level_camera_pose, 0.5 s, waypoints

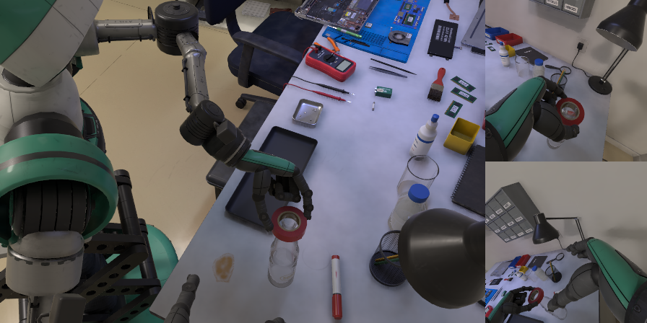R -13 515 189, 47 41 78, 86 -3 -50, 96, tips 15 -12 123, 21 106 124, 4 106 125, -13 107 122, -28 104 102. L 79 656 395, 24 65 -72, -95 -1 -32, 37, tips 15 -11 124, 15 -81 126, 6 -46 63, -10 -42 56, -22 -41 51. Camera 1636, 0 78 62, 100 0 0
R497629297547541578586497450096t500500500i500500500m500500500r500500500l500500500 L520664349524565428405499468037t500500500i500500500m500500500r500500500l500500500

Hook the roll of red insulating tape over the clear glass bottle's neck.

L519671349524565428405499468022t501482498i502519498r500500501l501501501
